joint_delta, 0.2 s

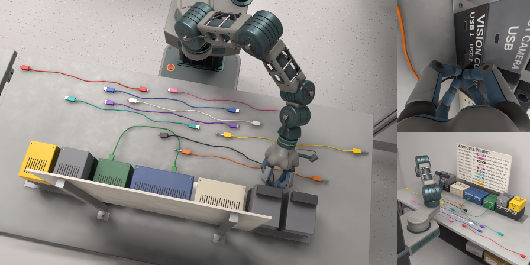R joints -12 -49 47 92 40 14 89, 651 372 59, 70 -3 -71, 47 -73 50, 8, tips 0 -19 155, 9 0 150, 0 8 150, -20 0 156. Torso joints 581. Base. Camera 927 152 1248, -33 -5 -94, -17 98 1

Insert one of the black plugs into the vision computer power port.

R499505505492498499495492t500521488i479500484m500479485r534500476
